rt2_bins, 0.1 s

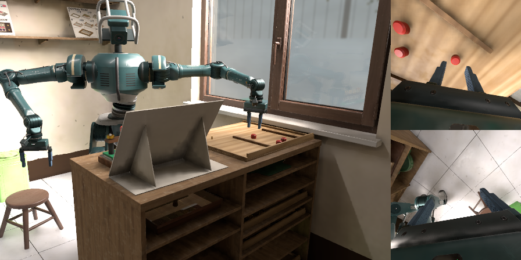R 281 -380 683, 0 0 -100, 0 -100 0, 110. L 283 688 855, 0 -1 -100, -58 -81 1, 45. Base. Camera 1866 144 1244, -96 14 -25, 15 99 2

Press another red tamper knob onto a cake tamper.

0 128 128 128 128 128 128 0 128 128 123 128 128 128 151 128 128 128
